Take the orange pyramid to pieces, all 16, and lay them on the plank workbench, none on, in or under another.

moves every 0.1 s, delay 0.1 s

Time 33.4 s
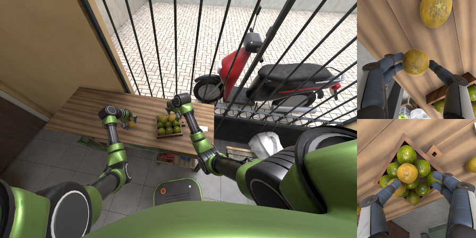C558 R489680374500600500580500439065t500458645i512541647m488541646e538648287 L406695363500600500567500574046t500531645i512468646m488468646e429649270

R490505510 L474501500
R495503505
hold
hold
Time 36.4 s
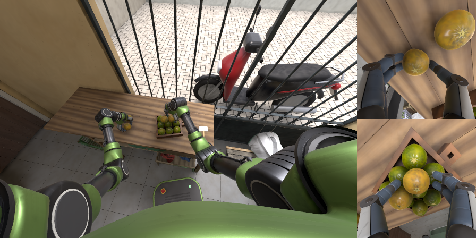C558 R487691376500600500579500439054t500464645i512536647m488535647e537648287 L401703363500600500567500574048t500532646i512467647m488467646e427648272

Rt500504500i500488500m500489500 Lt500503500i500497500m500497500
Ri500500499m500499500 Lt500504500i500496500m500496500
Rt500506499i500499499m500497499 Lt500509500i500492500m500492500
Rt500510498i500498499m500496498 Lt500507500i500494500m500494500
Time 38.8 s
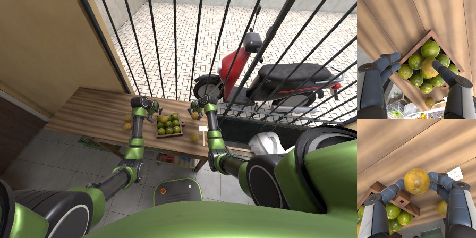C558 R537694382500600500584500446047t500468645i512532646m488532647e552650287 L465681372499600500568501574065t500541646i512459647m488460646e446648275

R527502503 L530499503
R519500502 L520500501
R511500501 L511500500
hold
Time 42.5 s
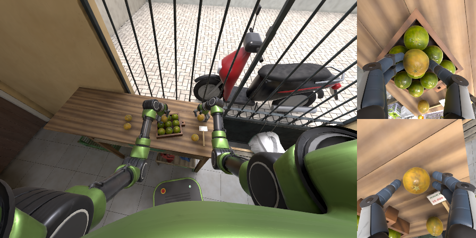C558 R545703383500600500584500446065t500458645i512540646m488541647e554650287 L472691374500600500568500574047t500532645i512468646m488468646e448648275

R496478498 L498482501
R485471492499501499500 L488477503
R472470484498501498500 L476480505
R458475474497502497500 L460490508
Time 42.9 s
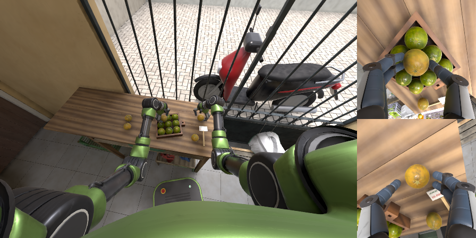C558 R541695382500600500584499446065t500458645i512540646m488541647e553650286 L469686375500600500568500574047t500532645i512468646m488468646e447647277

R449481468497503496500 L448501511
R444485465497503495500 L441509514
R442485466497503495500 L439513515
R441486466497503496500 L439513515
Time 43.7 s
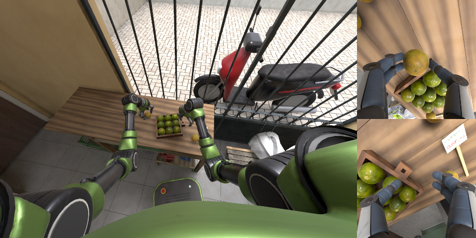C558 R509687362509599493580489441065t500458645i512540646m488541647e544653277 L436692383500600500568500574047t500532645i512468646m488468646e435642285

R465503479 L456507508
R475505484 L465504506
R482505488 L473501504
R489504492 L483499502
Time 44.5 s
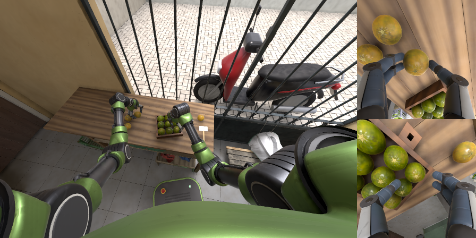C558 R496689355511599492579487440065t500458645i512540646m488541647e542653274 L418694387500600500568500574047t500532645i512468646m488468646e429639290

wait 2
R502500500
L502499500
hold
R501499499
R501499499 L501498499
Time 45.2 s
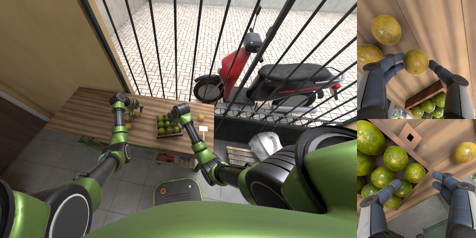C558 R496689355511599492579487440065t500458645i512540646m488541647e542653274 L419694387500600500568500574047t500532645i512468646m488468646e429638290

hold
hold
R501507499 L500506498
R502515499 L499512498
R502521499 L499517497
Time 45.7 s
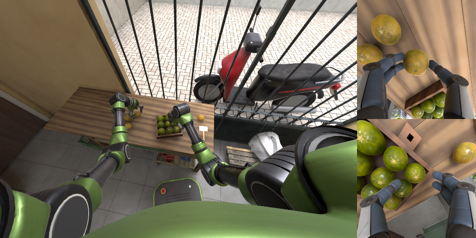C558 R496691355511599492579487440065t500458645i512540646m488541647e542653274 L418697387500600500568500574047t500532645i512468646m488468646e429639290

R502521499 L499517498
R502518499 L500515498
R501516499 L500512498
R501510499 L501507499
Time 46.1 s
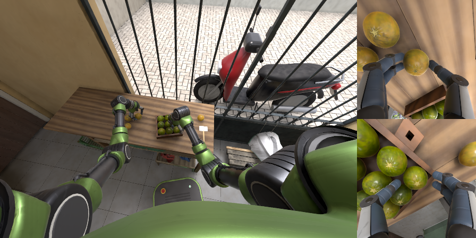C558 R497697355511599492579486440065t500458645i512540646m488541647e543653273 L418701386500600500568500574047t500532645i512468646m488468646e429639290

L501504499
R501502499
hold
hold
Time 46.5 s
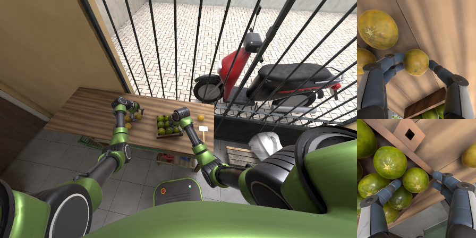C558 R497698355511599492579487440065t500458645i512540646m488541647e543653272 L418703386500600500568500574047t500532645i512468646m488468646e429638290

hold
Rt500509500i500492500m500492500 Lt500496499i500504499m500504499
R500499499t500512500i500488500m500488500 Lt500501500i500501500m500501500
Rt500512500i500488500m500488500 Lt500501500i500498500m500498500
Rt500501500 Lt500502500i500497500m500497500
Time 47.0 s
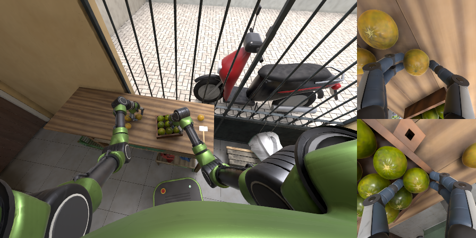C558 R497698355511599492579487440049t500466646i512532647m488532647e543653272 L418703386500600500568500574050t500534645i512467647m488467646e429638290

Rt500502500i500500499m500500499 Lt500503500i500496500m500496500
Rt500506498i500498499m500498499 Lt500508500i500493500m500492500
Rt500510498i500497499m500497499 Lm500494500
Rt500509498m500496499
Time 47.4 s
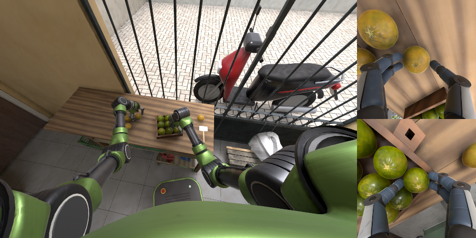C558 R496698355511599492579487440048t500467645i512532646m488532646e543653272 L418703386500600500568500574062t500540645i512461647m488461647e429638290

Rt500509498i500494499m500493499
Rt500509499i500493499
R501494499 L501493498
R501486499 L502484498
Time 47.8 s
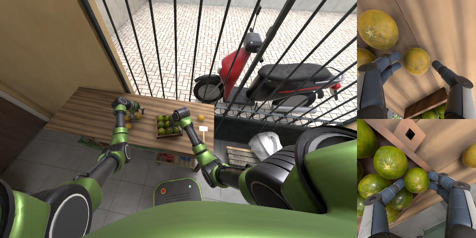C558 R497698355511599492579487440046t500468645i512531646m488532646e543653272 L418702386500600500568500574065t500542645i512460646m488460646e429639290

R501474499 L509477493499499500500
R500462501 L521477485498499501500
R500457510500501500500 L533481476497498502500
R501457525 L543483469497498503500
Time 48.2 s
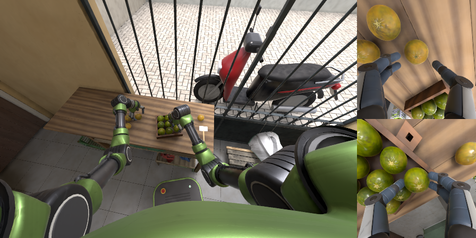C558 R496687356510599492579487440046t500468645i512532646m488532646e542653275 L425695382498600498567502575065t500542645i512460646m488460646e432641286

R502467541500502499500 L548485465496497503500
R503479554500503499500 L550486464496497503500
R503491561500504500500 L550486465496497503500
R503497565500504500500 L549485464496497503500
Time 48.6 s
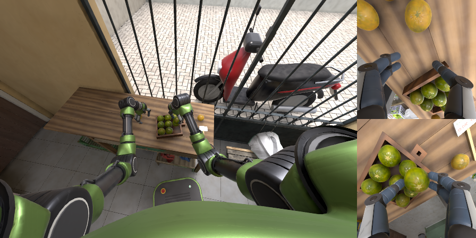C558 R497681373511599491577486437046t500468645i512532646m488532646e537648289 L440691371495600494564508577065t500542645i512460646m488460646e439647276

R503500565500503500500 L549485464496497502500
R504503564500503500500 L550487464496497502500
R505508562501503500500 L548491466497497502500
R504514558 L545495468497498502500
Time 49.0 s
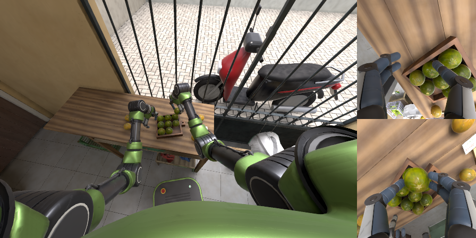C558 R498682394511599490574485435046t500468645i512532646m488532646e534638305 L456687359492599491561512578065t500542645i512460646m488460646e444651268

R504520551501502500500 L538499473
R503525540 L531503477
R502525530 L524505482
R501524521 L518505486
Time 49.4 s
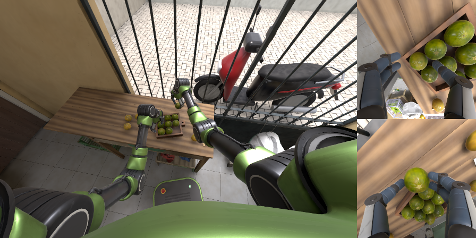C558 R499690407511599489573485434046t500468645i512532646m488532646e532627318 L466688352492599489560514578065t500542645i512460646m488460646e447652262

R501518513 L513504490
hold
hold
hold
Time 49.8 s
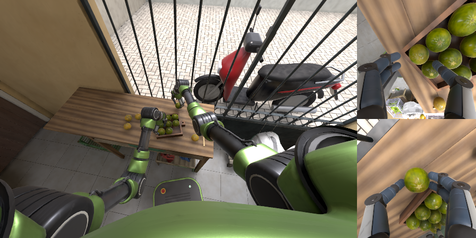C558 R499694410511599490573485434046t500468645i512532646m488532646e531623322 L468689351492599489560514578065t500542645i512460646m488460646e447653260

hold
R500499499501500500500
hold
hold
R500505498 L501503500500496501500
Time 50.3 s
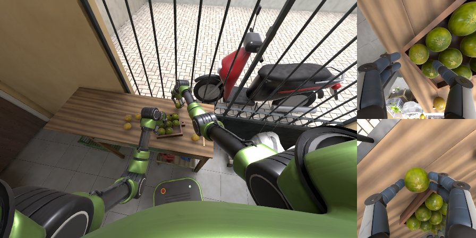C558 R499694410511599491573486434046t500468645i512532646m488532646e531623322 L468689351492599489560514579065t500542645i512460646m488460646e447653260

R499510498 L501508500500493501500
R499514497 L501516500500492501500
R500514498 L500522499500493500500
R500514498 L500523499
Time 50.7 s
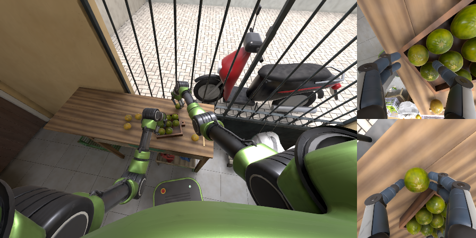C558 R499698410511599491573486434046t500468645i512532646m488532646e531622322 L468693351492599488554514583065t500542645i512460646m488460646e448653259

R500513498 L500520499
L500513499
R501504498
hold
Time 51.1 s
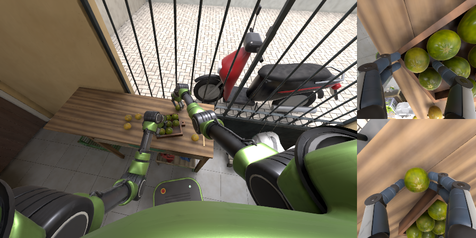C558 R499701410511599491573486434046t500468645i512532646m488532646e531621323 L468698351492599488553514584065t500542645i512460646m488460646e447653258

hold
L500500499
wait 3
L500500499
Lt500500501
R500499499
hold
Lt500501500
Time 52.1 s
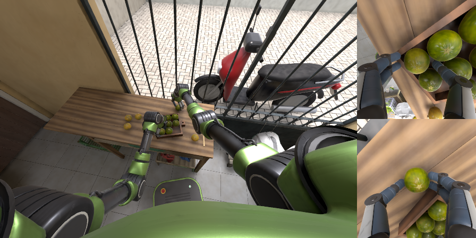C558 R499702410511599491573486434046t500468645i512532646m488532646e531621323 L468699351492599488553514584065t500542646i512460646m488460646e447653258

hold
hold
Rt500504499i500497499m500497499 Lt500492499i500508500m500508500
Rt500499500i500499500m500499500 Lt500488499i500512500m500512500
Rt500498500i500501500m500501500 Lt500488500i500512500m500512500
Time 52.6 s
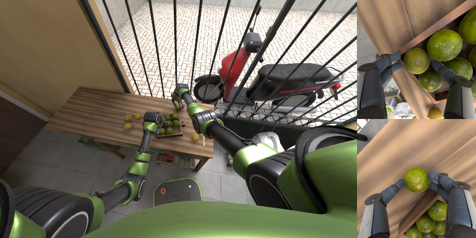C558 R499702410511599491573486434047t500467645i512532646m488532646e531620324 L468699351492599488553514584053t500536645i512465647m488465647e447653258

Rt500497500i500503500m500503500 Lt500492500
Rt500497500i500504500m500504500 Lt500498500i500501500m500500499
Rt500492500i500508500m500508500 Lt500495498i500504499m500502499
Ri500506500 Lt500492498i500506499m500504499
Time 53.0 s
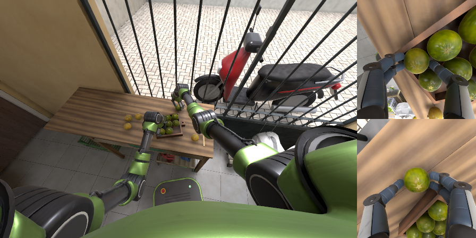C558 R499702410511599491573486434054t500464645i512535646m488535646e531620324 L468699351492599488553514584049t500534646i512467647m488468647e447653258

Rt500495500
Lt500491498i500509498m500507499
hold
R500493498 L499496499
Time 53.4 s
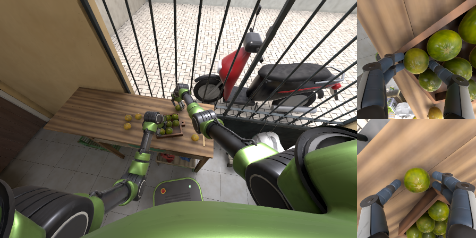C558 R499702410511599491573486434065t500458645i512540646m488541646e531620323 L468699351492599488553514584047t500532645i512467647m488469646e447653258

R500484497 L499488500t500492499
R500476489 L498479501
R499474475500499501500 L495471503
R497476460500497501500 L487470508
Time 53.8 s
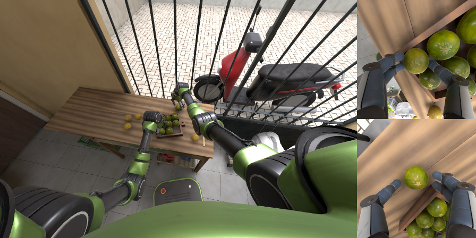C558 R499697409511599491573486434065t500458645i512540646m488541646e532626319 L468695351492599488553514584047t500532645i512468646m488469646e447653259

R496479448500496500500 L476473516
R496481441500496500500 L465481524
R495482439499496499500 L459488528
R495484441499496500500 L457495529
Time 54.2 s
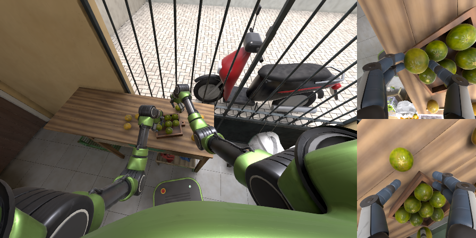C558 R497690393510599492576487436065t500458645i512540646m488541646e534640303 L460687357493599488553514584047t500532645i512468646m488469646e446651266

R494488446499496500500 L458502528
R495493453 L463508524
R495498461 L470512519
R496502469499499499500 L477514514
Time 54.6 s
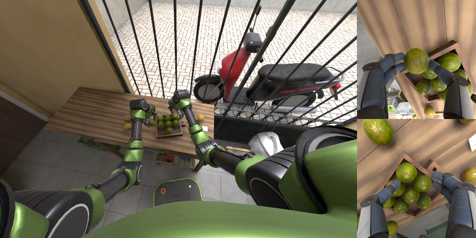C558 R496687377510599493578487439065t500458645i512540646m488541646e537647291 L447688366493599488553514584047t500532645i512468646m488469646e443649273

R498505477 L483516509
R499505484 L489513505
L494508502
hold
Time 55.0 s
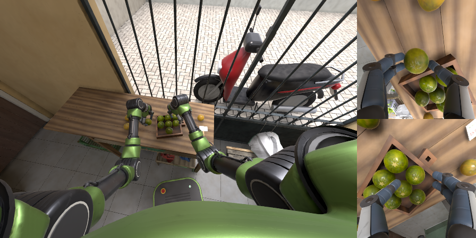C558 R495688369511599492579486440065t500458645i512540646m488541646e538649286 L442693369493599488553514584047t500532645i512468646m488469646e441648275

hold
hold
R500508498 L500506499
R499516498499500499500 L500512499
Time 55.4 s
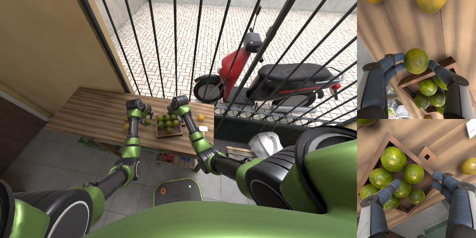C558 R495689369511599492579486440065t500458645i512540646m488541646e538649286 L441694369492599488553514584047t500532645i512468646m488469646e441648275

R499522498 L500517499
R499523498499500498500 L500517499
R500520498499500499500 L500515499
R501516498499500499500 L500513499
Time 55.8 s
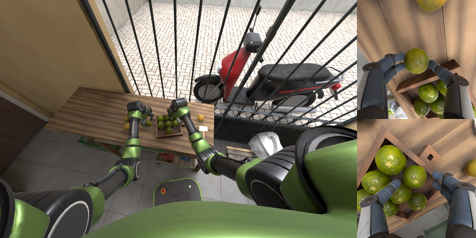C558 R494696369513599490579484440065t500458645i512540646m488541646e538649286 L441700369492599488553514584046t500532645i512468646m488469646e441648275

R501510499 L500508499
hold
hold
hold
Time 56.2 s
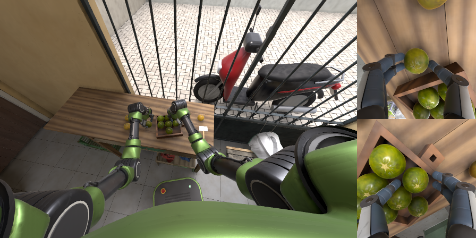C558 R495699369513599490578483440065t500458645i512540646m488541646e537649286 L441702369492599488553514584046t500532645i512468646m488469646e441648275

hold
Rt500509500i500491500m500492500 Lt500496499i500504499m500503499
Rt500512500i500488500m500488500 Lt500501500i500500501m500501500
Rt500512500i500488500m500488500 Lt500502500i500498500m500498500
Rt500498500i500490500m500489500 L501500499t500503500i500497500m500497500
Rt500502499i500499500m500501500 Lt500503500i500496500m500496500
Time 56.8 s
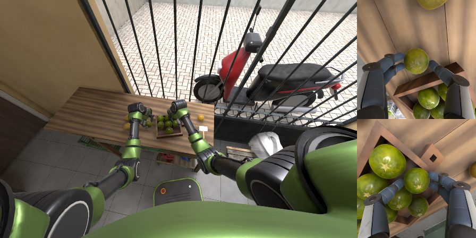C558 R495699369513599490578483440048t500465646i512531647m488531647e537649286 L441702369492599488553514584051t500534645i512466647m488467646e441648275

Rt500507498i500498499m500500499 Lt500507500i500493500m500492500
Rt500512498i500499499m500500499
Rt500509499i500496499m500497499 Li500496500
Rt500509499i500492499m500494499
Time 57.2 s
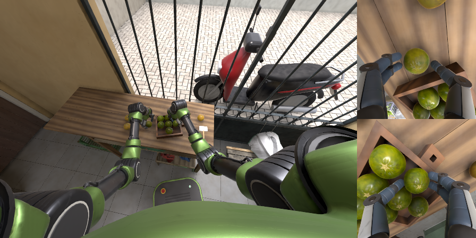C558 R495699369513599490578483440047t500468645i512532646m488532646e538649286 L441702369492599488553514584064t500541645i512460647m488460646e441648274

Rm500493499
R501497499 L500493499
R501492499 L501483499
R501487499 L503470499500502500500
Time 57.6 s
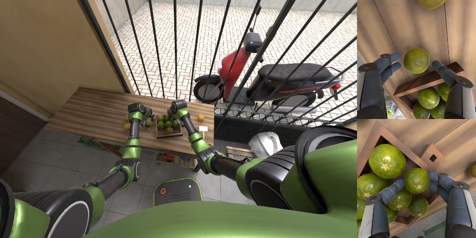C558 R495698369513599490578483440046t500468645i512531647m488531646e537649286 L441699369492599488553514584064t500541645i512459647m488459646e441648274

R501482500 L508460497500505500500
R504480501 L515462494501510499500
R509478503500499500500 L522474490501516498500
R516481506 L528486487501520497500
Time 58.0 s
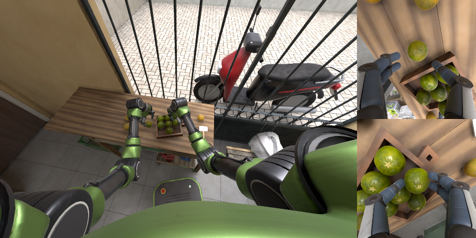C558 R496692369513599490579483441046t500468645i512531647m488531646e538649286 L446689367492599490563513577065t500541645i512459647m488459646e442648275

R523484509500498500500 L532493486502523496500
R529489511500497500500 L533496486502524496500
R533492513500496500500 L534498486502524496500
R535494514 L534498486502524497500
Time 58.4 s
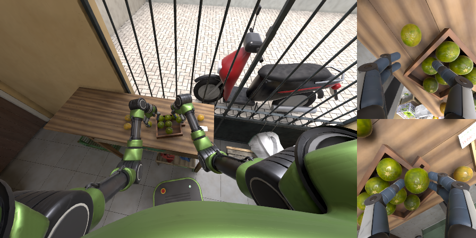C558 R504688373514599490580483443046t500468645i512531647m488531646e540648288 L455688364494600494579509561065t500541645i512459647m488459646e444649272

R534495514500496499500 L534498486502523497500
R533498513 L533497485502523496500
R531501512500497500500 L533497485502523496500
R528504510500498500500 L532498485501523496500
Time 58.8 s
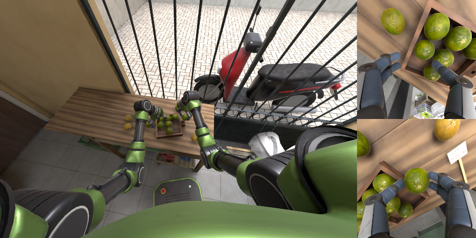C558 R514688377514599491582483446046t500468645i512531647m488531646e543648291 L466687359496600498592505539065t500541645i512459647m488459646e446650270

R524506508500498500500 L533499484501522497500
R520508506 L532502485501518497500
R516510505 L531505485501514498500
R512511504 L527508487501509498500
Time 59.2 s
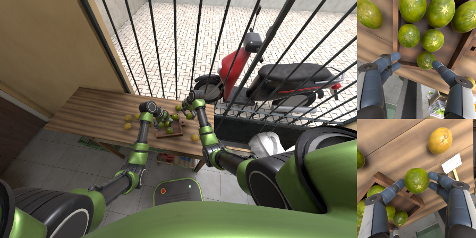C558 R522691380514599491583483447046t500468645i512531647m488531646e545647292 L477688354499600500599501516065t500541645i512459647m488459646e448651268

R508511502 L522509489
R505508501 L515507492
R503504500 L508504495
hold
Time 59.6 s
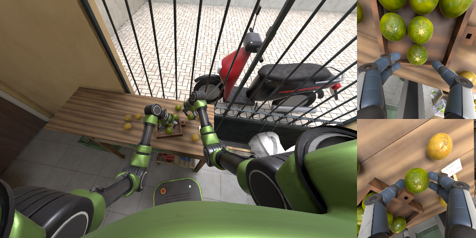C558 R524694381514599491583483447046t500468645i512531647m488531646e545647292 L482690352499600500599501514065t500541645i512459647m488459646e449651266

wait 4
R499499499
hold
hold
R499505499 L500508499
R499511499 L500516500
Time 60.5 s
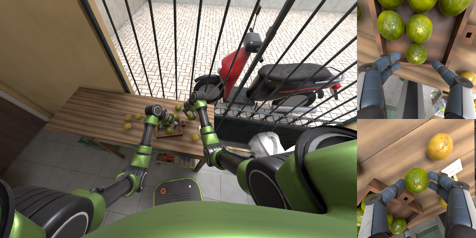C558 R524694381515599491583483447046t500468645i512531647m488531646e545647292 L482690352500600500599500514065t500541645i512459647m488459646e449651266

R500515499 L500522500
R501515500 L499522499
R501514500 L499520499
R501512500501499500500 L499516499
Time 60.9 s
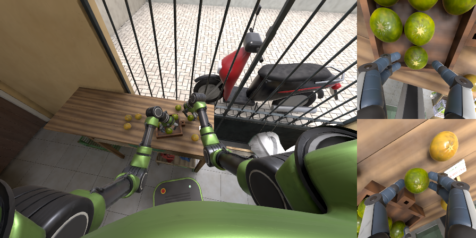C558 R524698381515598491583483447046t500468645i512531647m488531646e546647292 L482697352500600500599500514065t500541645i512459647m488459646e449651265

R501508499 L500510499
L500505499
R500501499
hold
